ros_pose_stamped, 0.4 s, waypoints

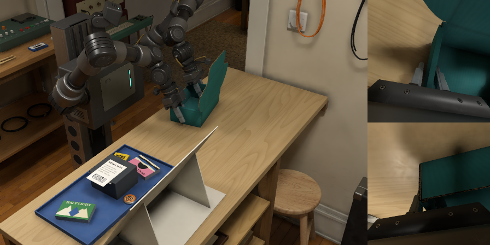R 505 -19 880, 43 9 -90, -20 98 0, 24. L 462 189 880, 42 9 -90, 20 -98 0, 25. Base. Camera 1380 -1245 1879, -48 67 -56, 82 57 -1
right_pose: {position: {x: 0.5047, y: -0.0188, z: 0.8799}, orientation: {x: -0.098, y: 0.970, z: 0.025, w: 0.223}}
right_gripper: {position: 0.0245}
left_pose: {position: {x: 0.4617, y: 0.1887, z: 0.8796}, orientation: {x: -0.970, y: -0.099, z: -0.221, w: 0.024}}
left_gripper: {position: 0.0249}
base: {forward: 0.0000, left: 0.0000, turn_left: 0.000}

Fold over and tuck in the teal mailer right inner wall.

right_pose: {position: {x: 0.5034, y: -0.0183, z: 0.8799}, orientation: {x: -0.098, y: 0.970, z: 0.025, w: 0.223}}
left_pose: {position: {x: 0.4600, y: 0.1876, z: 0.8795}, orientation: {x: -0.970, y: -0.099, z: -0.221, w: 0.024}}
base: {forward: -0.0001, left: 0.0000, turn_left: 0.000}
